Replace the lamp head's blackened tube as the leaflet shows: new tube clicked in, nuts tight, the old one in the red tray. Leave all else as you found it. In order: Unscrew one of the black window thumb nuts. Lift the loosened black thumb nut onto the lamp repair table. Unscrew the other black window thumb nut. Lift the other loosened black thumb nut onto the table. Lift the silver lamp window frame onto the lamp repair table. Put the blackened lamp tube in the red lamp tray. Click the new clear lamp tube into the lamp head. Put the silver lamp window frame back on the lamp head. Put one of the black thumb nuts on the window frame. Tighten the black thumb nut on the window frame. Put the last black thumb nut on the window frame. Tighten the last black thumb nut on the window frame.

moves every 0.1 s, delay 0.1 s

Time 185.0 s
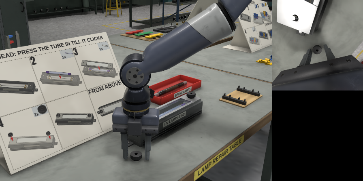C522 R501614421500600500599500488043e567504418

R500500501
R500500501
R501499501500500501463
hold
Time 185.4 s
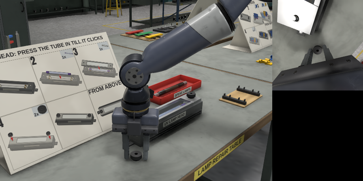C522 R501615421500600500599500488033e567504418

hold
hold
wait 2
R501492500500496500500
R501485500500492500500
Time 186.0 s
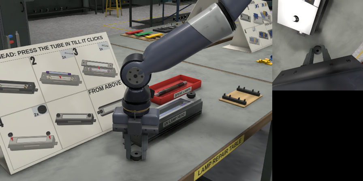C522 R501613421500600500599500490028e568503418

R501478500500491500500
R501476501500491500500
R501473501500491500500
R501472501500491500500
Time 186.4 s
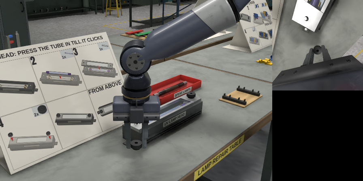C522 R501604422500600500600500504028e572499417

R501473505500491500500
R501477510500491500500
R501484518500491500500
R500492524500491500500
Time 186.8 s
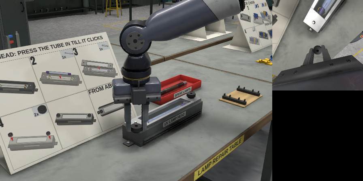C522 R501594426500600500598500517028e576496419

R500497527500491500500
R501499527500491500500
R502500526500491500500
R501500525501491500500
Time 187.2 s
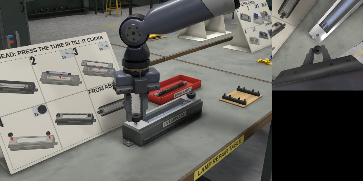C522 R501593437500600499595500531028e576497424

R501502522501491500500
R501505517500491500500
R500507510500491500500
R500508504500491500500
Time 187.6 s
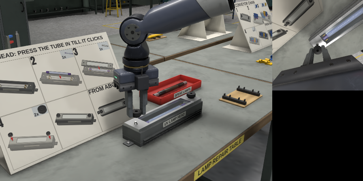C522 R501596444500600500590500544028e574498428

R501508501500492500500
R501506500500492501500
R500502500500495501500
hold
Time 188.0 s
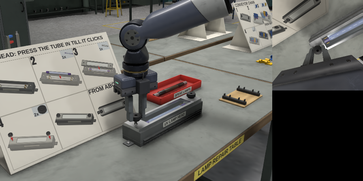C522 R501598445500600500585500553028e573499428

R501499500
R502499500500500500500
hold
R501499500
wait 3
R501501500
R500502500
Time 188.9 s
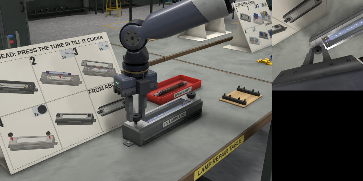C522 R501598444500600500585500553028e573499428

R500503500
R500502500
R501502500
R500502500
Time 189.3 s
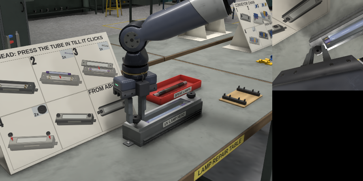C522 R501600444500600500585500553028e573500428

hold
hold
R500501500500522500500
R500501500500544500500
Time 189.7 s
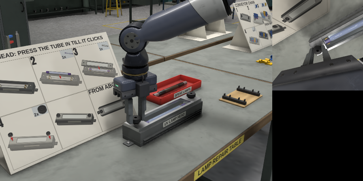C522 R501600444500600500591500542028e572500428

R500501499500553500500
R500501499500555500500
R500501499500554500500
R500501499500554500500
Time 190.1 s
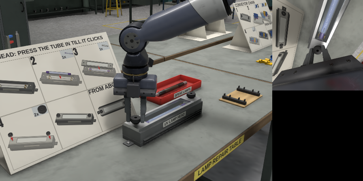C522 R501600444500600500594500466028e573500428

R500501500500555500500
R500501500500554500500
R500501499500554500500
R500501499500554500500
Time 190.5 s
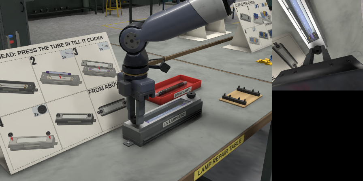C522 R501600445500600500540500408028e573500428

R500501499500555500500
R500501499500554500500
R500501499500554500500
R500501500500554500500
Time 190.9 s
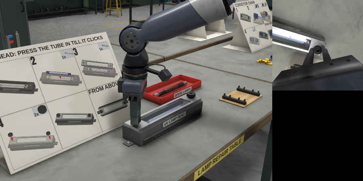C522 R501600445500600500462500408028e573500428

R500501500500554500500
R500501500500554500500
R501501500500555500500
R501501500500554500500
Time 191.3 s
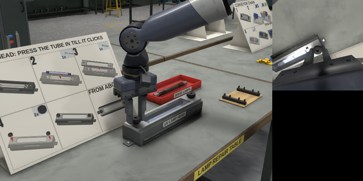C522 R501600444500600500407500463028e573500428

R501500500500555500500
R501500500500555500500
R501500500500554500500
R501500499500554500500
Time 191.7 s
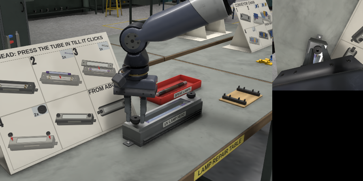C522 R501600444500600500409500542028e573500428

R500500499500554500500
R500500499500554500500
R500500500500554500500
R501500500500550500500
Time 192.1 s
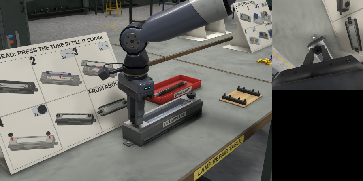C522 R501600444500600500467500594028e573500428

R501500500500531500500
R501500499500511500500
hold
hold
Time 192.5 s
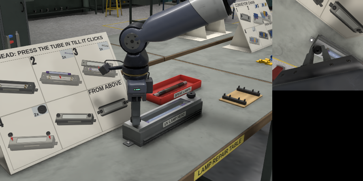C522 R501600444500600500495500600028e573500428

R501500499500500500515
R501500500500500500511
hold
hold
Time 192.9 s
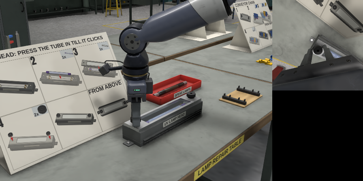C522 R501600444500600500495500600039e573500428

R501499500500498500500
R501498500500492500500
R501498500500482500500
R501498500500467500500
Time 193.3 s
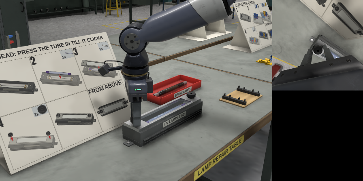C522 R501600444500600500482500598039e573500428

R501499500500454500500
R501499500500448500500
R501499500499447500500
R500499500499447500500
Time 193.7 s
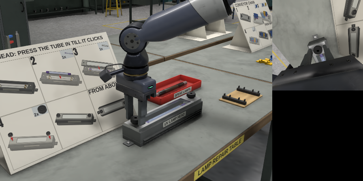C522 R501600444500600500420500560039e573500428

R500500501500446500500
R501500501500446500500
R502499500500446500500
R502499500500447500500
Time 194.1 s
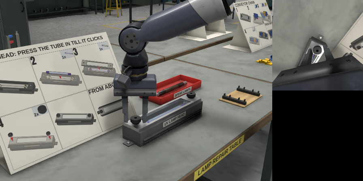C522 R501600444500600500401500485039e573500428

R501499500500446500500
R501500500500446500500
R501500500500447500500
R501499500500446500500
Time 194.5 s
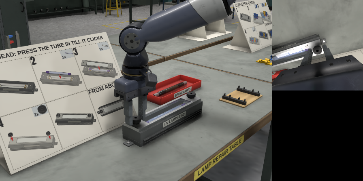C522 R501600444500600500442500418039e573500428

R501499500500447500500
R502499500500447500500
R502499501500447500500
R501499501500446500500
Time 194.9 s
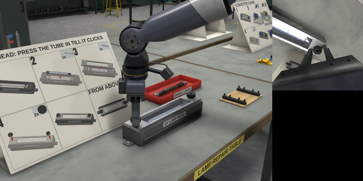C522 R501600444500600500518500402039e573500428

R500499500500446500500
R500499500500446500500
R501499500500447500500
R501500500500447500500
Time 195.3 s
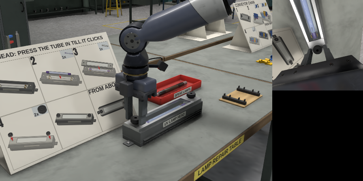C522 R501600444500600500584500445039e573500428

R501500500500446500500
R501499500500446500500
R501499500500447500500
R501499500500447500500
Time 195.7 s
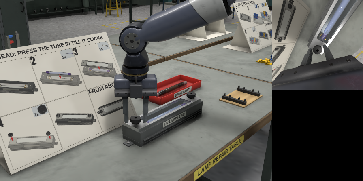C522 R501600444500600500597500522039e573500428

R501500500500450500500
R501500500500468500500
hold
hold
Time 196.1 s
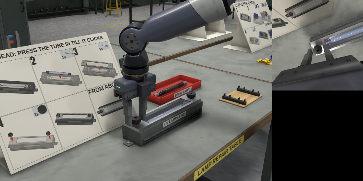C522 R501600444500600500576500565039e573500428

R501499500500500500461
hold
hold
hold
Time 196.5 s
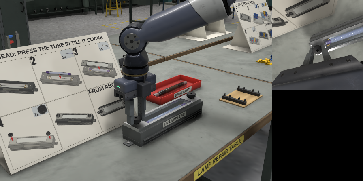C522 R501600444501600500576499565028e573500428

hold
hold
R500500500500508501500
R500500500500519501500
R500500500500533500500
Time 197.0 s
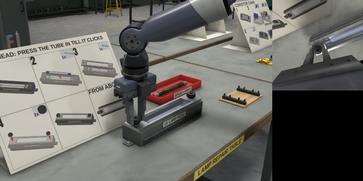C522 R501600444500600500584499554028e573500428

R500500501499546500500
R500500501500553501500
R500500501500554501500
R501499500500554501500
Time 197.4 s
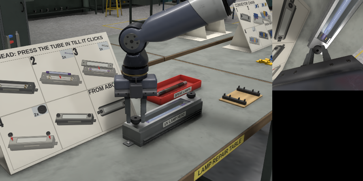C522 R501600444500600500599500484028e572500428

R501499500500554500500
R501499500500554500500
R501499500500553500500
R501499500500554500500
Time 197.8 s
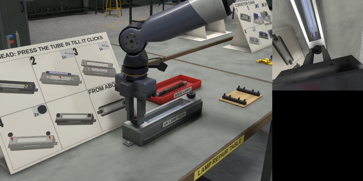C522 R501600444500600500557500418028e572500428

R501499500500553500500
R502499500500554500500
R502499500500553500500
R502499500500554500500
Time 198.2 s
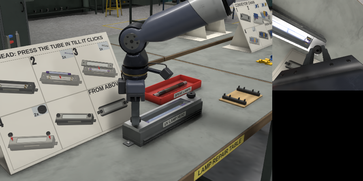C522 R501600445500600500481500402028e573500428

R502499499500554500500
R502499499500554500500
R502499499500554500500
R502499499500553500500
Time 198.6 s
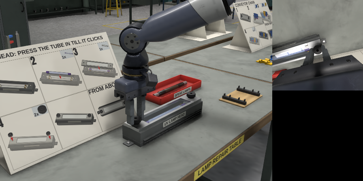C522 R501600445500600500416500446028e573500428

R502499499500554500500
R501499498500554500500
R501499498500554500500
R501499498500553500500
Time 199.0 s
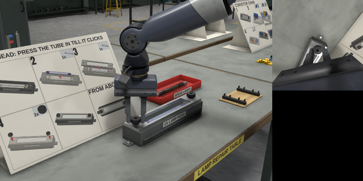C522 R501600445500600500403500523028e573500428

R501499498500553500500
R501498499500553500500
R501498499499554500500
R501498499500554500500
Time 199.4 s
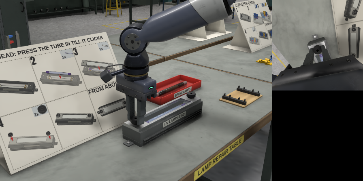C522 R501601445500600500449500586028e573500428

R501498499500550500500
R500498499499532500500
hold
R500498499500502500500
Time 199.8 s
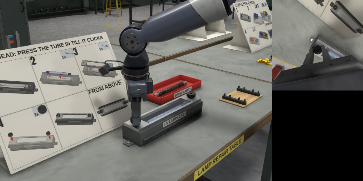C522 R501601444500600500494500600028e573500428

hold
hold
R500498499499499500515
R500498499499499500511
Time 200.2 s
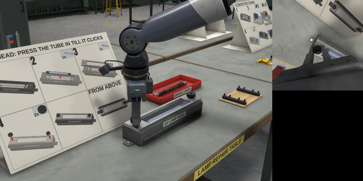C522 R501600444500600500495500600030e572500428

hold
hold
R502500501500499500500
R501500501500492501500
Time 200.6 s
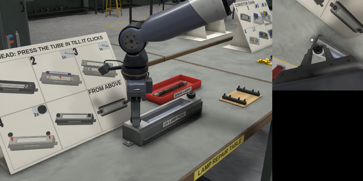C522 R501600444501600500494500600039e572500428

R501499500500482501500
R501499500500467500500
R501499500500454500500
R501500500500448500500
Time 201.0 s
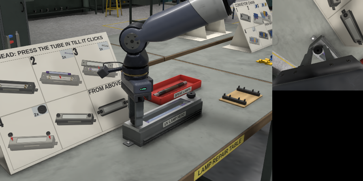C522 R501600444500600500450500587039e573500428

R501499500500446500500
R501499500500447500500
R501499500500446500500
R501499501500446500500
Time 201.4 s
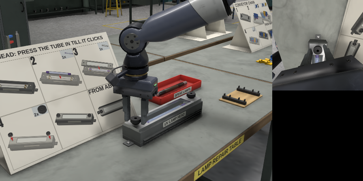C522 R501600444500600500403500524039e573500428

R501499501500447500500
R501499501500446500500
R501499500500446500500
R501499500500446500500
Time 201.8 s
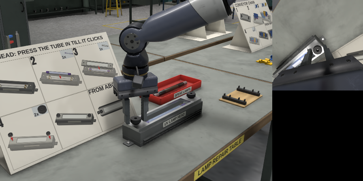C522 R501600444500600500415500447039e573500428

R501500500500446500500
R501500500500446500500
R501499500500447500500
R501498500500447500500
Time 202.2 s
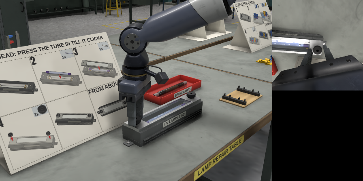C522 R501600444500600500479500402039e573500428

R501499500500447500500
R501499500500447500500
R501500500500446500500
R501500500500446500500
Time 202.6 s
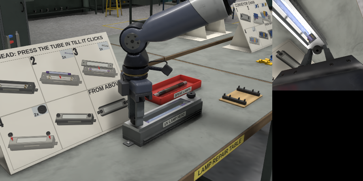C522 R501600444500600500555500417039e573500428

R501500500500446500500
R501499500500447500500
R501499500500447500500
R501499500500447500500
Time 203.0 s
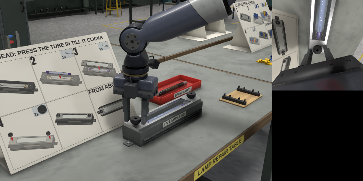C522 R501600444500600500598500482039e573500428

R501499500500446500500
R501500501500446500500
R501500501500450500500
R501499500500469500500
